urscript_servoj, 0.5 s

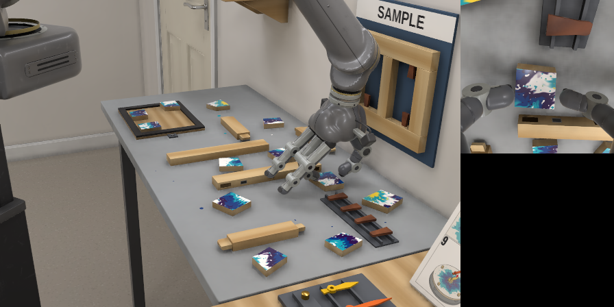R joints 43 65 -18 82 23 51 125, 445 -471 845, 8 13 -99, -79 61 2, 49, tips 0 -37 159, 30 124 157, 0 35 160, -30 125 157. Torso joints 889. Base. Camera -577 -792 1355, 80 44 -40, 48 -88 0
servoj([0.7419, 1.1265, -0.3093, 1.4250, 0.3974, 0.8956, 2.1847])
rq_move(174)
set_thumb([0.000, -0.037, 0.159])
set_index([0.030, 0.124, 0.157])
set_middle([0.000, 0.035, 0.160])
set_ring([-0.030, 0.125, 0.157])
set_torso([0.889])
set_base([0.000, 0.000, 0.0000])

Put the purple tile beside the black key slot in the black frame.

servoj([0.7467, 1.1470, -0.3037, 1.4141, 0.4103, 0.8792, 2.1828])
rq_move(175)
set_thumb([0.000, -0.035, 0.158])
set_index([0.030, 0.125, 0.158])
set_middle([0.000, 0.033, 0.160])
